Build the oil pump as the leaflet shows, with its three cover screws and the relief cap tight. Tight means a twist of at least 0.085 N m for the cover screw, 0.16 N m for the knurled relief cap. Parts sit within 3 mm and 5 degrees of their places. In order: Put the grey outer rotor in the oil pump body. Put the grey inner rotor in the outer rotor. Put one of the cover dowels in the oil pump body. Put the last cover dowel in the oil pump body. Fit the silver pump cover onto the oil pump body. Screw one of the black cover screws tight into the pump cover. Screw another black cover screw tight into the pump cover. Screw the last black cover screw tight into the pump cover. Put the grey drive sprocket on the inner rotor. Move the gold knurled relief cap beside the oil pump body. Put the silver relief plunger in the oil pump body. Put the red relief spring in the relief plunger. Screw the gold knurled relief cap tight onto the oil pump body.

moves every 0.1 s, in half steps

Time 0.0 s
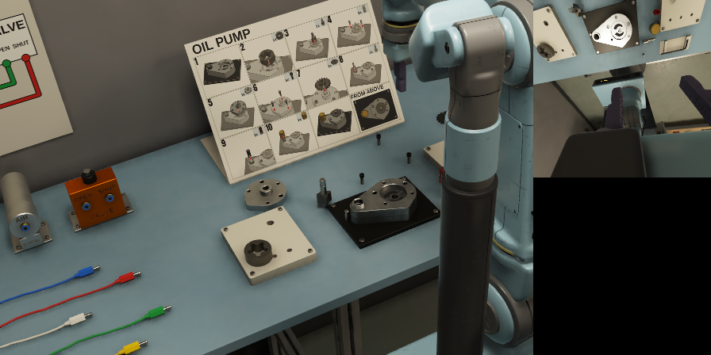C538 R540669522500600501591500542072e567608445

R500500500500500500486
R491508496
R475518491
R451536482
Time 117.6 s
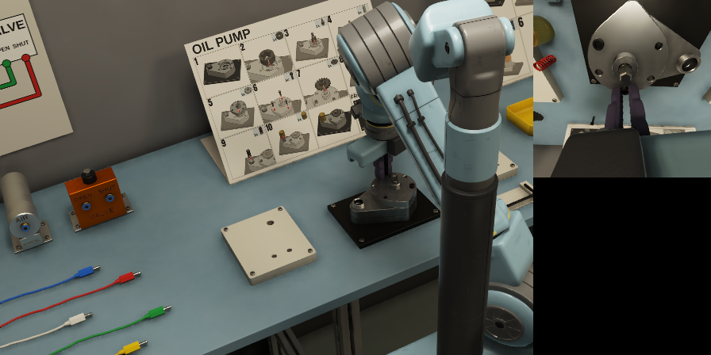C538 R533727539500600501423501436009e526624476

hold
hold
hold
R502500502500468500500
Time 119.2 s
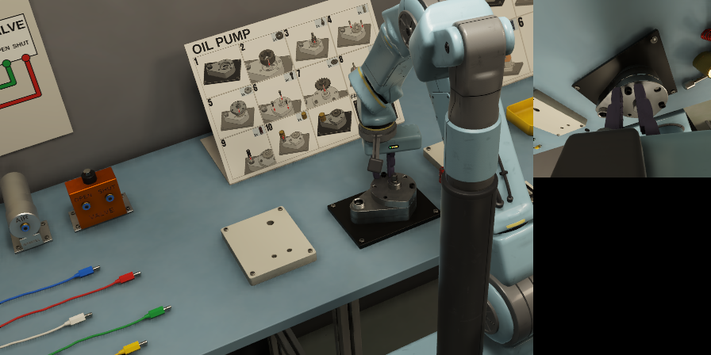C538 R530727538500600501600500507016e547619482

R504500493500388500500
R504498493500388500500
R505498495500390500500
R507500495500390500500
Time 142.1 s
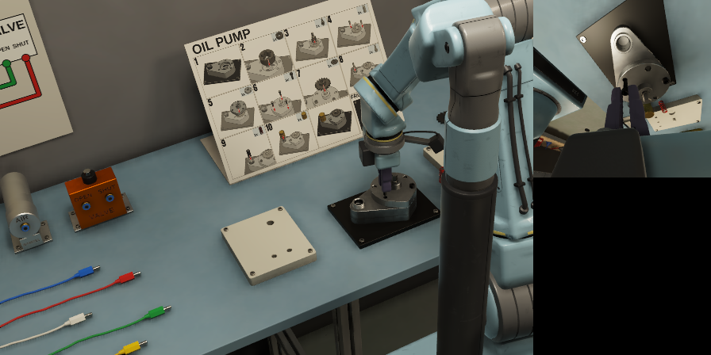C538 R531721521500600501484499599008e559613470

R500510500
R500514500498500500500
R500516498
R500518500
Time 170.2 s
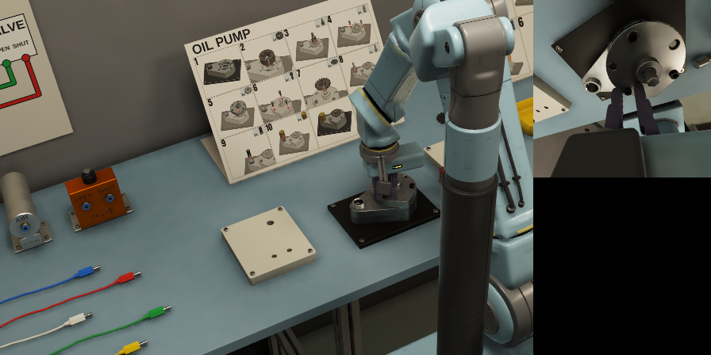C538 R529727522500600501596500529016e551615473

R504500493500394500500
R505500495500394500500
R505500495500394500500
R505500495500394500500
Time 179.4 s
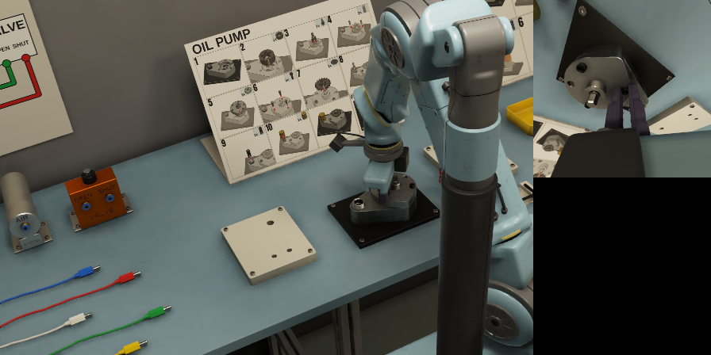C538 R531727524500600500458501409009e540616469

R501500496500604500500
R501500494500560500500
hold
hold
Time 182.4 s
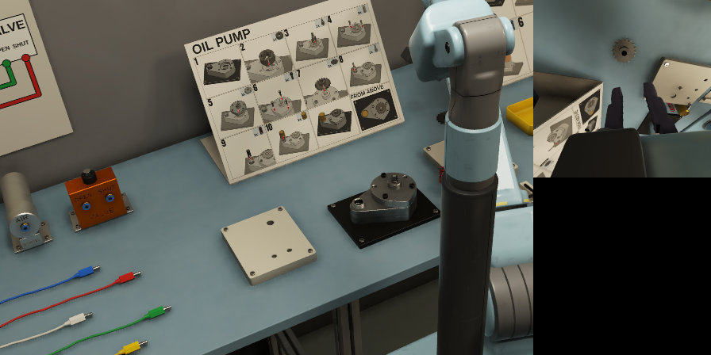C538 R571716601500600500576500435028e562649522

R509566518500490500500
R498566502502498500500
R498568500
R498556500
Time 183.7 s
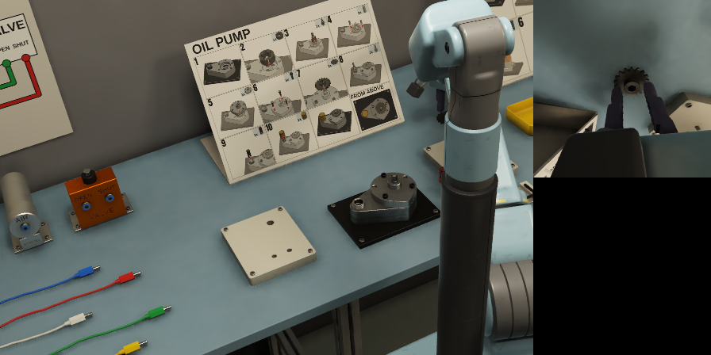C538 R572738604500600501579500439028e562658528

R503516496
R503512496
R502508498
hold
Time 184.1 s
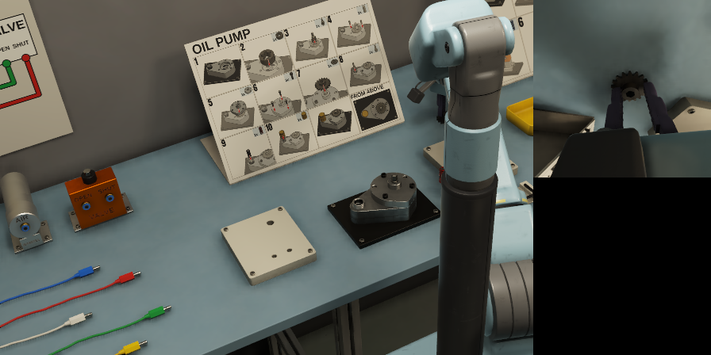C538 R572740603501600501579500439028e562658528

hold
R502500500500500500472
hold
R500500500
hold
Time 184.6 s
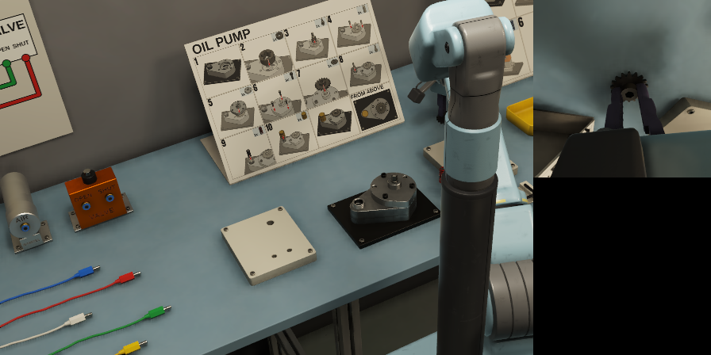C538 R573740603501600501579500439019e562658528

hold
hold
hold
hold
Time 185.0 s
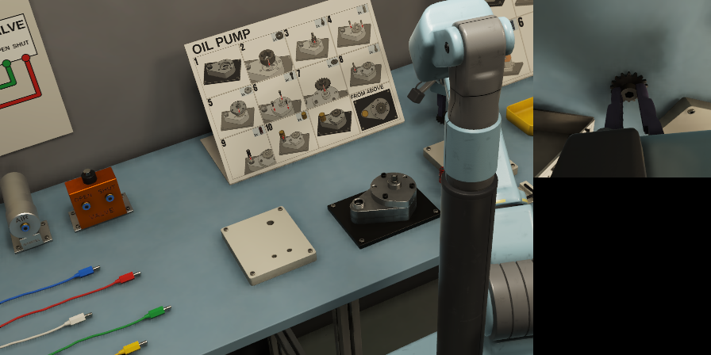C538 R572740603501600501579500439018e562658528

R500480500
R500460500
R500436500
R500422500
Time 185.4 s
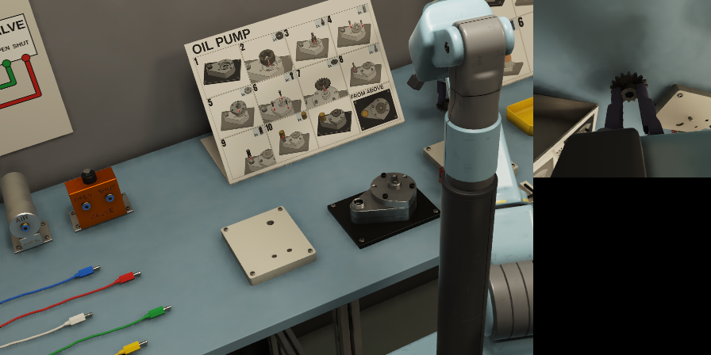C538 R572732603501600501579500439018e562655526

R500414500
R497416495
R486432477
R475448452500498500500
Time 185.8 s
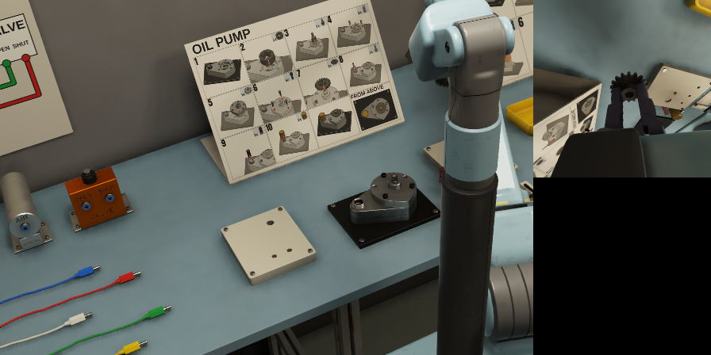C538 R570713599501600501579500439018e562648521

R463470427
R453490409
R447498400
R444500393
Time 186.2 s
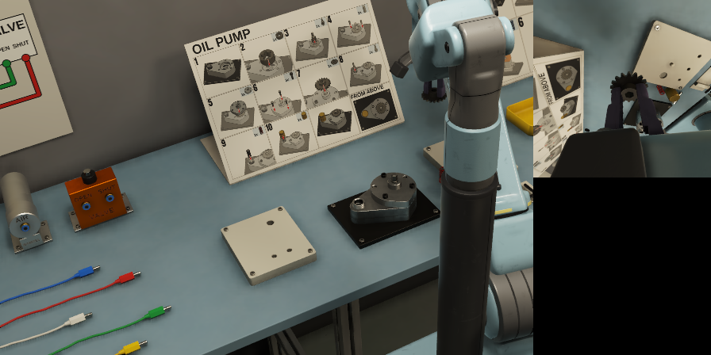C538 R560711579501600501580500440018e556632505

R444498393498498500500
R446498393
R444500393
R445500395500498500500
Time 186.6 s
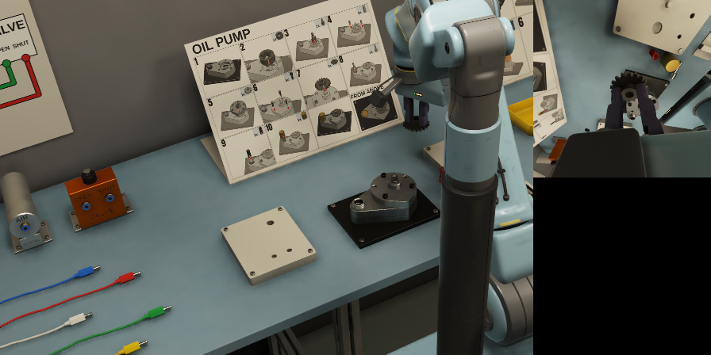C538 R547711556500600501580500440018e553621487

R443500395
R447500396498498500500
R456514414498498500500
R464528434
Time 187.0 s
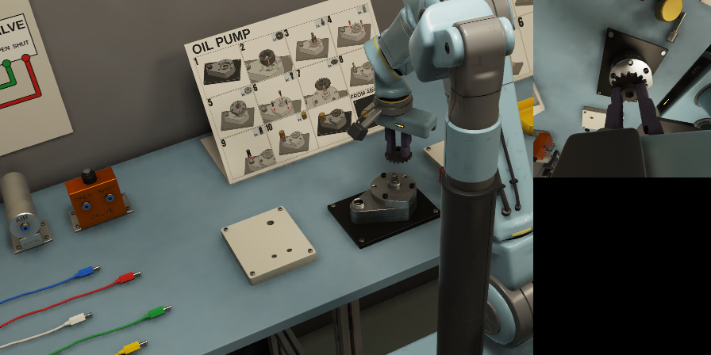C538 R536713535500600501581500441018e552614472

R479532463
R493528486
R498516498
hold
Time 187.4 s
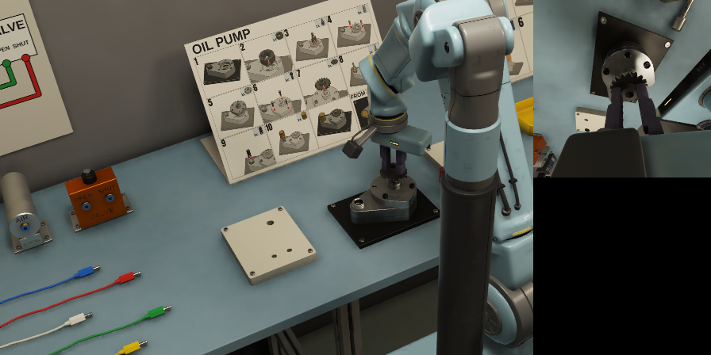C538 R534718532500600501581500441018e551614472

hold
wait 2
R502504500
R504508501
R502512500
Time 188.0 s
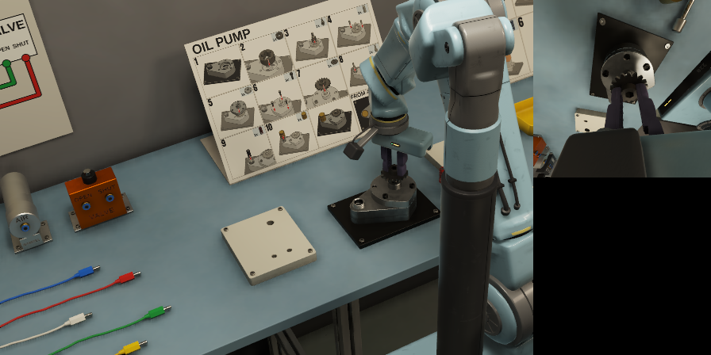C538 R535719532500600501581500441018e551615472

R500514500
R500516500
R500514500
R500510500
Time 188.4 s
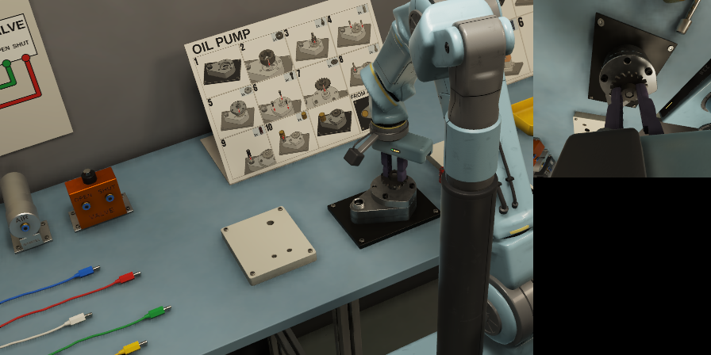C538 R535723532500600501581500441018e550616474

hold
hold
R500500500500500500510
R500500500500500500507
hold
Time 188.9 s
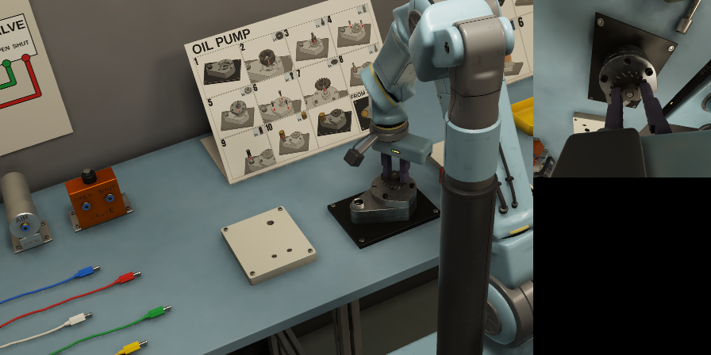C538 R535723532500600501581500441026e550616475

hold
hold
hold
R500486500
R502472502500496500513
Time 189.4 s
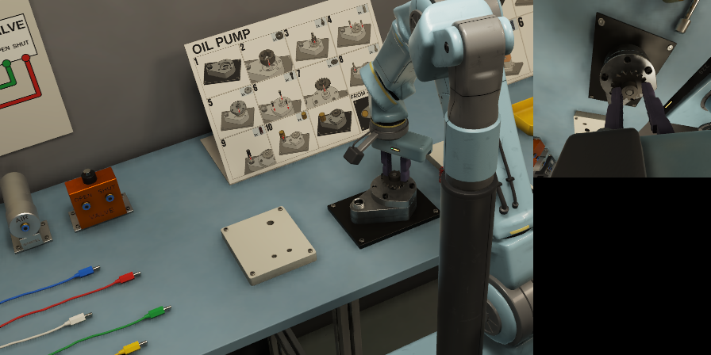C538 R535721532500600501581500442025e550615474

R516462503500472500500
R532464502500448500500
R546476503500430500500
R550492504500420500500
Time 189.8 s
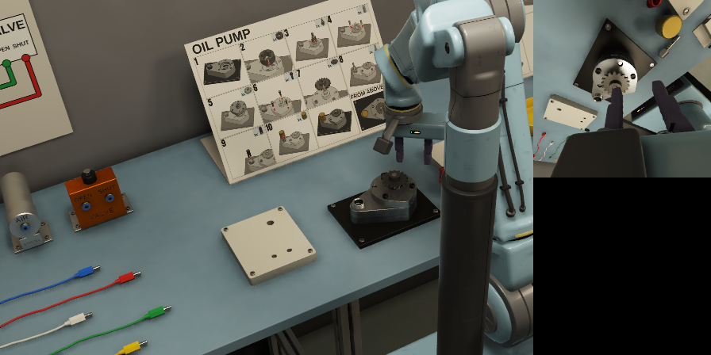C538 R542714533500600501598500481038e556613470

R552500504500418500500
R553500502500418500500
R553500502500416500500
R552502504500416500500
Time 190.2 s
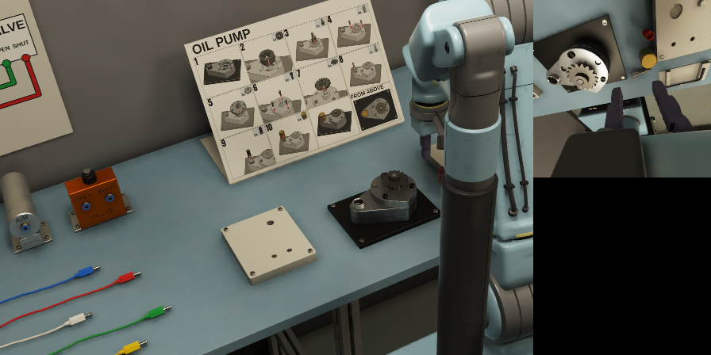C538 R554715533500600501590500543038e561613470

R548508504500422500500
R540526504502436500500
R528546504502456500500
R514558501500478500500
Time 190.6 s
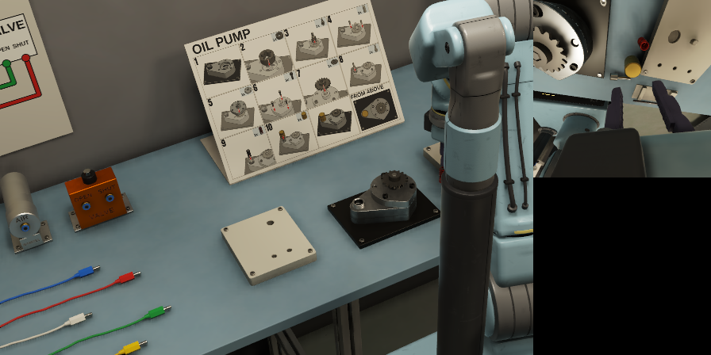C538 R562722534500600501565500576038e565614474

R504560499500494500500
R500548498
R500532500
R500516500
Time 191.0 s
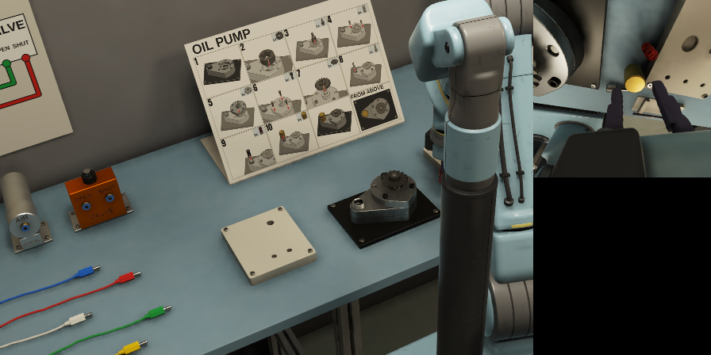C538 R562731534500600501564500577038e564617482

hold
hold
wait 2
R500512500500500498500
R500524500
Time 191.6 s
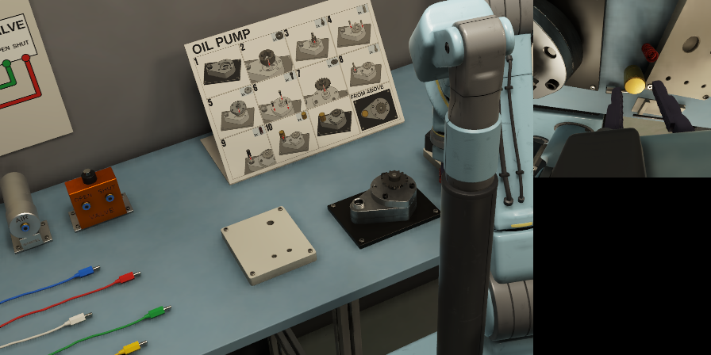C538 R562732534500600501564499577038e564617483

R502526502
R504520503
R502512502
hold
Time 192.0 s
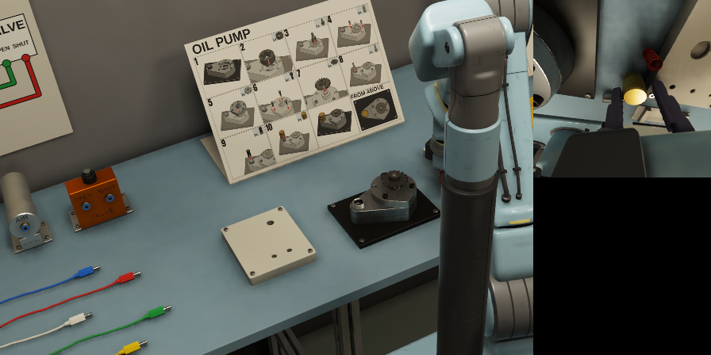C538 R562737534500600501564499577038e563619487

hold
R500500500500500500462
hold
hold
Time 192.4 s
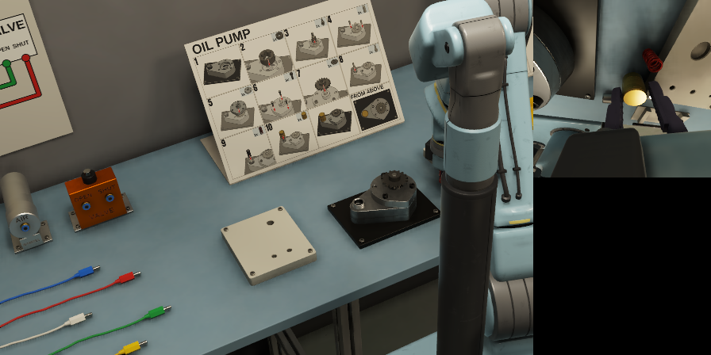C538 R562737534500600501564499577030e563619487

hold
hold
hold
hold
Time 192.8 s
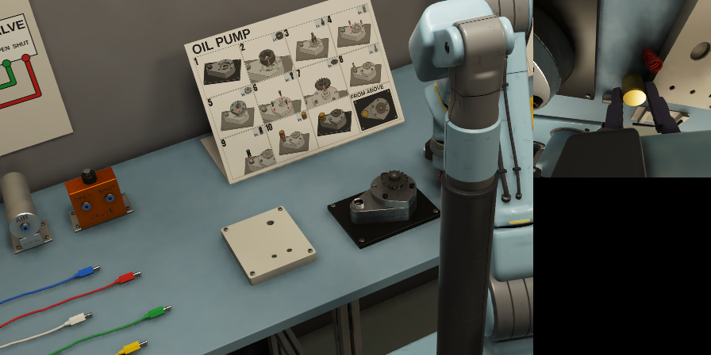C538 R562737534500600501564499577029e563619487

hold
R500482498
R500464500
R495444505
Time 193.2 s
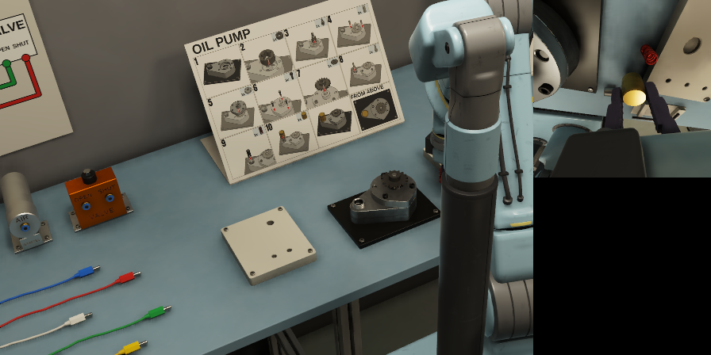C538 R562732534500600501564499577029e564618484

R487434516500502500500
R468452538500506500500
R449482559500510500500
R442506564498510500500
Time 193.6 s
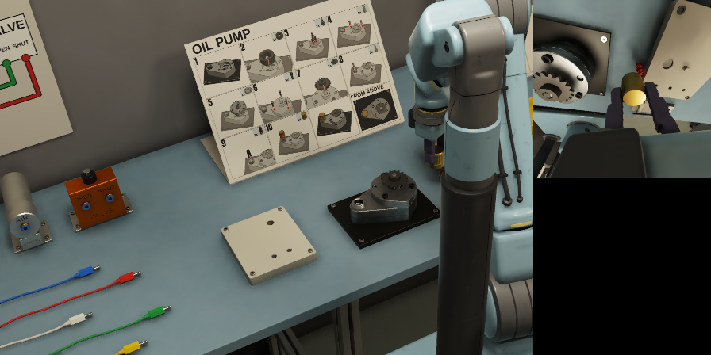C538 R555723542500600501567499574029e561617482

R453512552500508500500
R471518533
R487520514
R497514504
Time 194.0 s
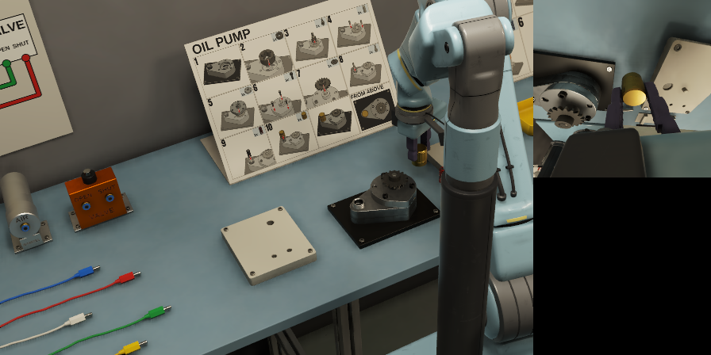C538 R548727550501600501570499571029e557621490

hold
hold
hold
hold
R500508500
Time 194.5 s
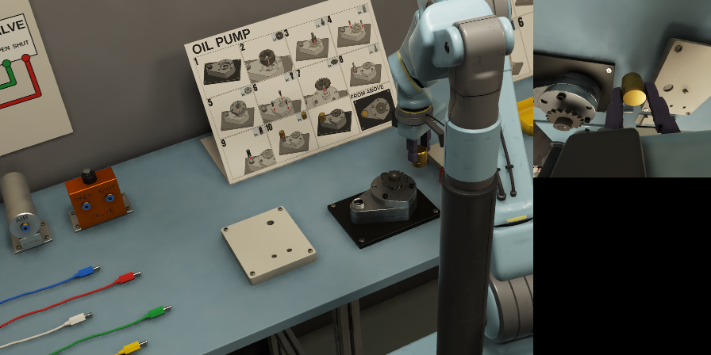C538 R548728550500600501570499571029e557622491

R500518498500502500500
R502524500
R502524500
R500524498
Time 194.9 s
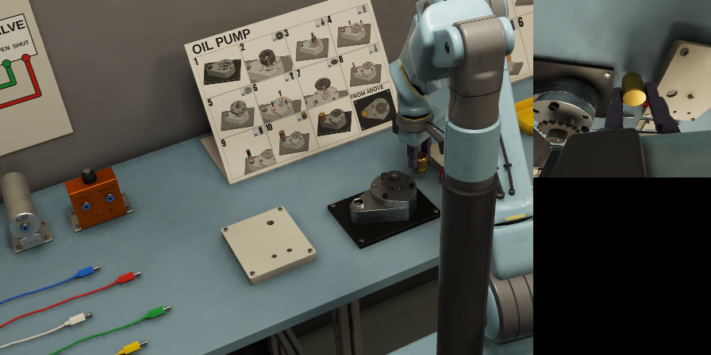C538 R549733550500600501571499571029e557624494

R500522500
R500516500
R500510500
hold
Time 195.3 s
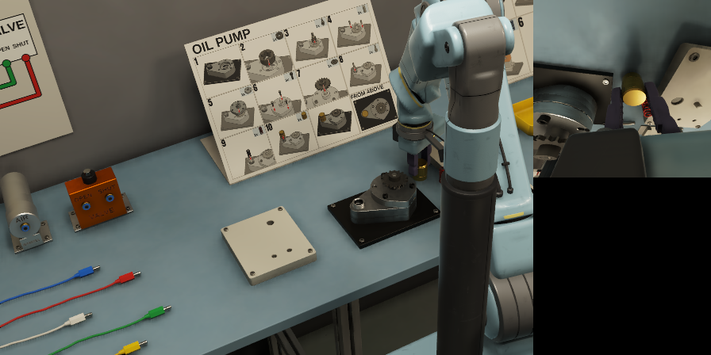C538 R549736550500600501571499571029e556625496

hold
R500500500
hold
R500500500500500502510
R500500500500500502507
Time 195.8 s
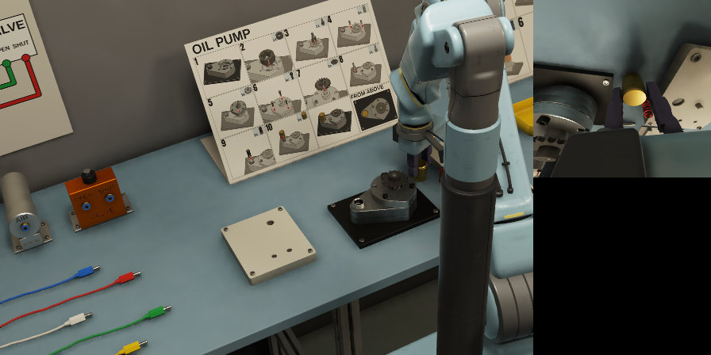C538 R549737550500600501571500571036e557625496

hold
hold
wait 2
R500484500
R498466500
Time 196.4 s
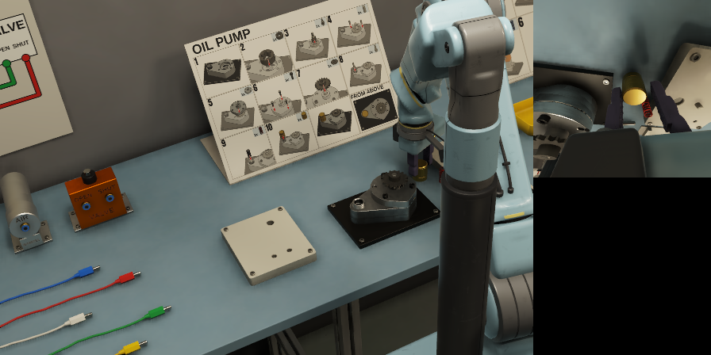C538 R549735550500600501571500571036e557625495

R498442498
R500424500
R500416498
R503416496500494502480
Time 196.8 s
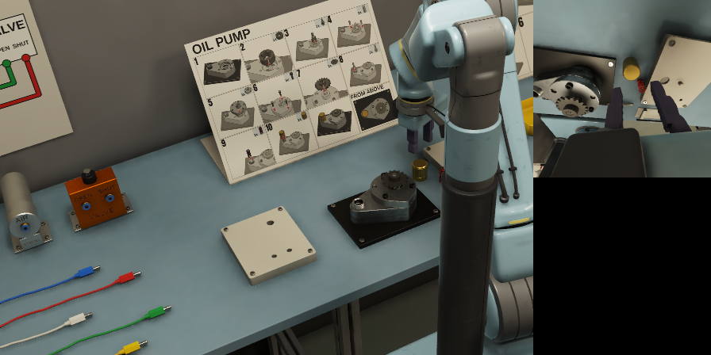C538 R548720550500600501571500571036e559619486

R516430483496472507500
R531450467495448513500
R534476462497440516500
R532492462498440518500
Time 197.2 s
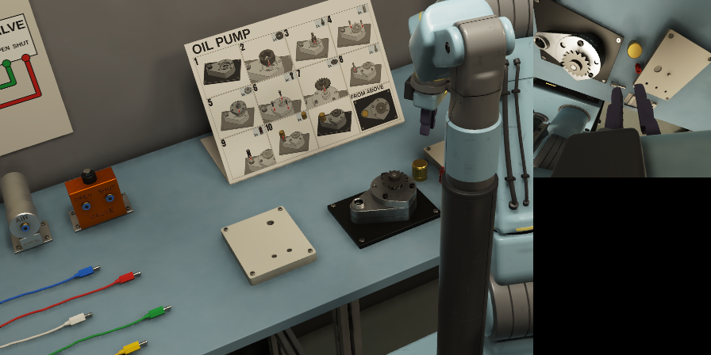C538 R554709544492600498544506589016e565615477

R534500464498440518500
R534500464500442518500
R532500464504442521500
R534500464506442522500
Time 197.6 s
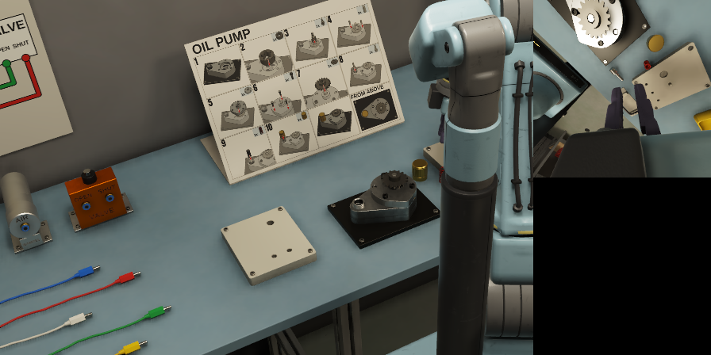C538 R561709535480598492499508600016e571613472

R534504462506444522500
R531514465508448520500
R524536474507460516500
R513556484504476509500
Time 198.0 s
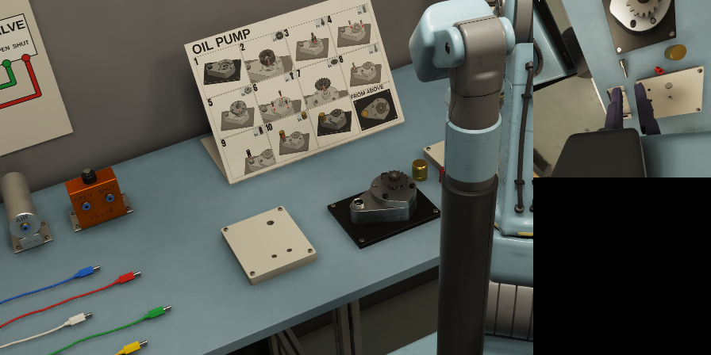C538 R567711528471595488464501593016e576613472

R505566493501488504500
R502564498
R500564502
R500562500e505522546
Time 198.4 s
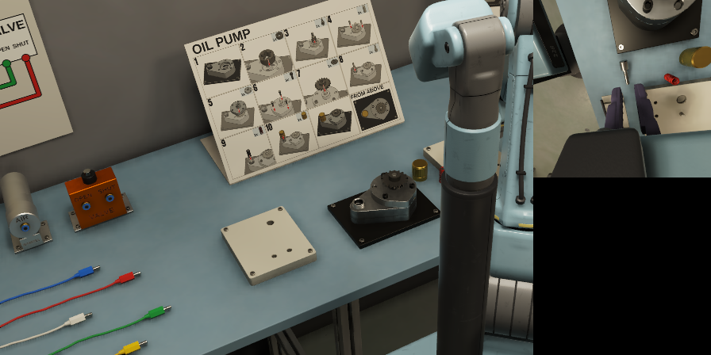C538 R568725527469594486457499590016e580617482

R500550500
R500532500
R500516498
hold
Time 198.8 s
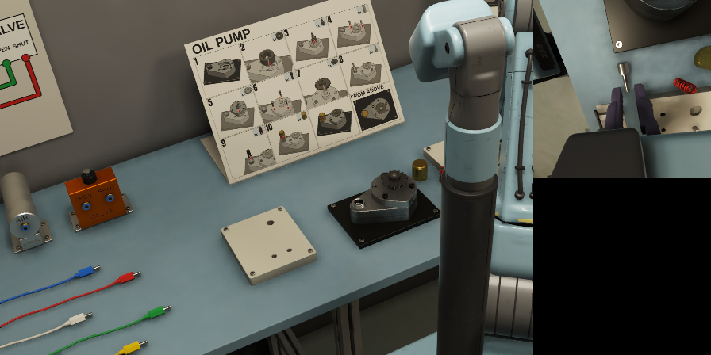C538 R568735527469594486457499590016e580620488

hold
hold
hold
R502508500
R502516500
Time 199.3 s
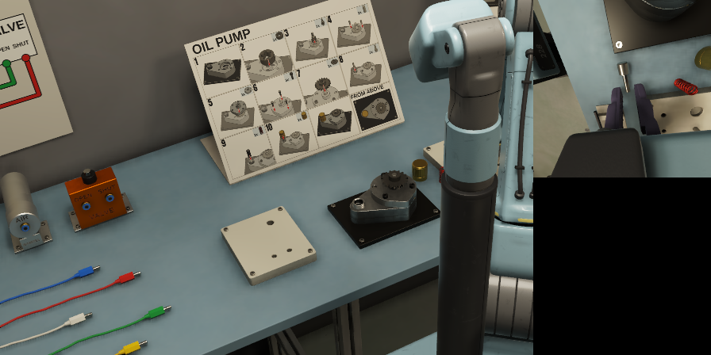C538 R568736527469594487457499590016e581621488

R500522500
R498522500500502500500
R500520502
R500514502
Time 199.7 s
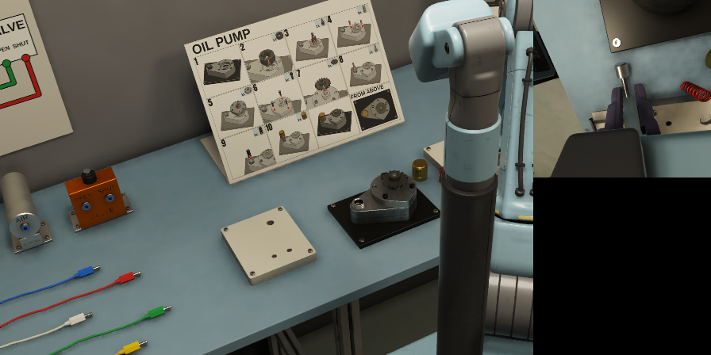C538 R568740527469594487458499591016e582623492

hold
hold
hold
R500500500500500500484
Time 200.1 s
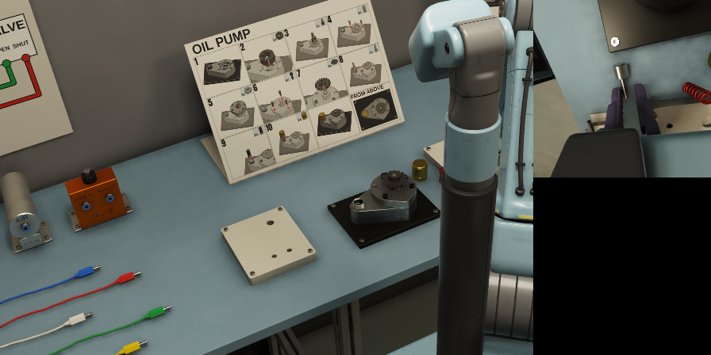C538 R568741527469594487458499591016e582623492

hold
hold
hold
hold
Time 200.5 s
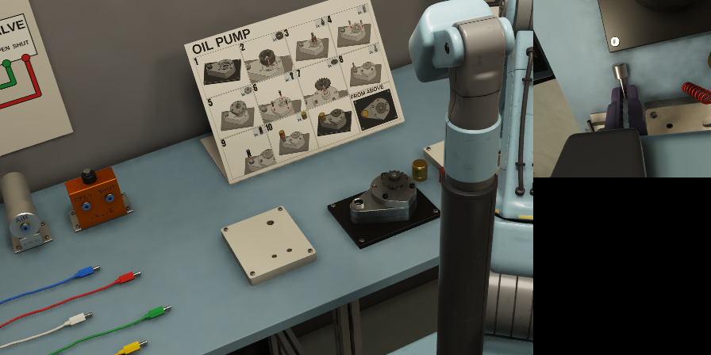C538 R568741527469594487458499591007e582623492

hold
hold
hold
R500482500
R500460500
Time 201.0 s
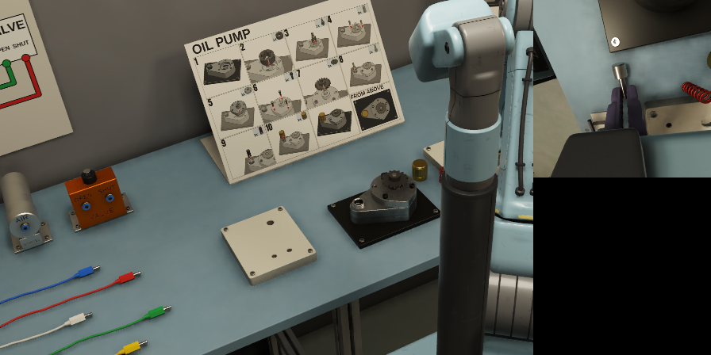C538 R568740527469594487458499591006e582623491

R500438500
R500422502
R500416500
R498414500502498498500
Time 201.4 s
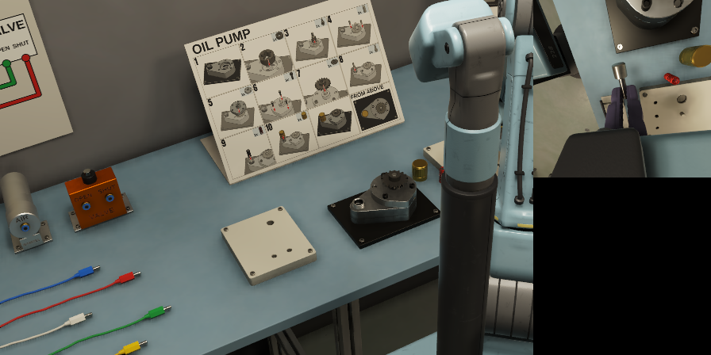C538 R568726527469594487458499591006e578616479

R488422500511496494500
R474432499521492486500
R456458495535488476500
R448484496545486468500
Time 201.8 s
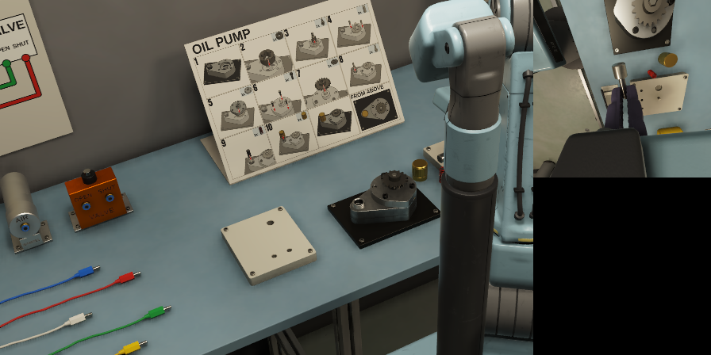C538 R563709527480598502452489587006e571610462

R450496496543486468500
R458498498536488473500
R464498497532488474500
R466498495529490477500
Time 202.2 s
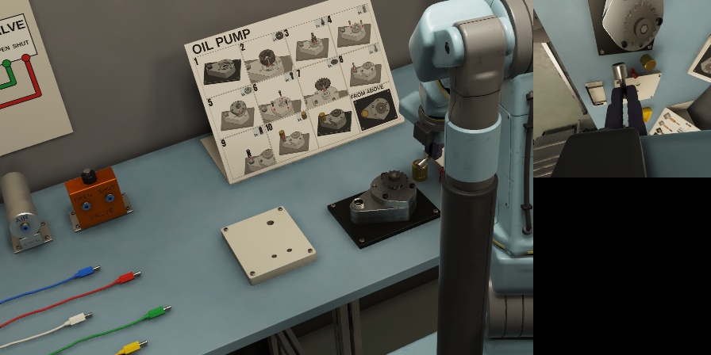C538 R553708526501596529440477576006e566608450

R470500496524492480500
R474498499520494482500
R474498499520494482500
R474498497522494480500
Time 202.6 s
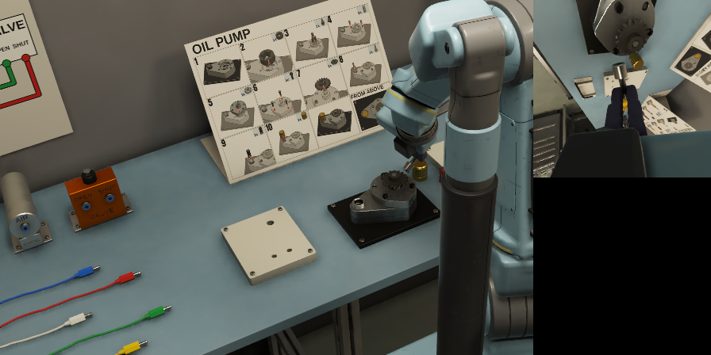C538 R546708526512589545432475569006e564608448

R472496496523494478500
R472496498521494478500
R470496498521494478500
R464496497526492473500
